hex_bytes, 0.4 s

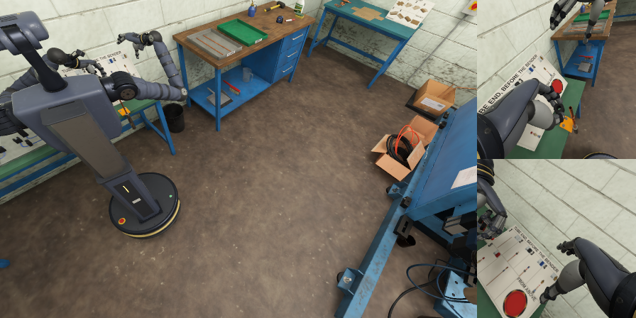R -606 680 1209, -55 82 16, -79 -57 23, 96, tips 15 -12 123, 21 106 124, 4 106 125, -13 107 122, -28 104 102. L -724 756 1030, 38 93 0, 1 0 -100, 16, tips 15 -31 124, 23 -62 126, 6 -63 125, -10 -43 56, -22 -42 51. Base. Camera 1050, 7 83 56, 100 -8 0

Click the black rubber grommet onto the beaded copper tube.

8008008008008008000008008008008008008008008008008008008008008008008927FE87781C7E480BFD0800800800800800800800800800800800800800800800800800800
